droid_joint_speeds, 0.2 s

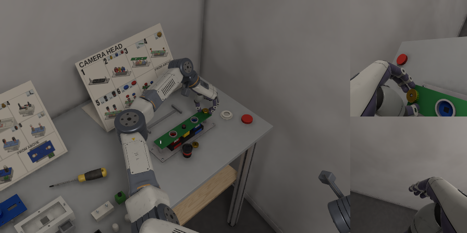R joints 117 13 -83 93 -99 96 -101, 520 43 274, 0 0 -100, 100 0 0, 96, tips 15 -12 123, 21 106 124, 4 106 125, -13 107 122, -28 104 102. L joints 37 92 -33 51 120 -75 -62, 410 740 79, -1 1 -100, -95 32 1, 28, tips 15 -24 125, 24 -67 126, 7 -67 126, -10 -43 56, -22 -42 52. Torso joints 605. Base. Camera -17 -206 1097, 21 67 -72, 95 -30 0

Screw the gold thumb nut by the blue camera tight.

[-0.01, -0.01, -0.01, -0.02, 0.00, -0.01, -0.01, 0.00, 0.000, 0.000, 0.000, 0.000, 0.000, 0.000, 0.000, 0.000, 0.000, 0.000, 0.000, 0.000, 0.000, 0.000, 0.000, -0.48, 0.78, -0.63, 1.07, 0.22, 1.59, 1.86, 0.67, 0.002, -0.005, 0.000, 0.000, 0.000, 0.000, 0.000, 0.000, 0.000, 0.000, 0.004, 0.014, 0.002, 0.006, 0.016, -0.001, 0.000, 0.000, 0.00]
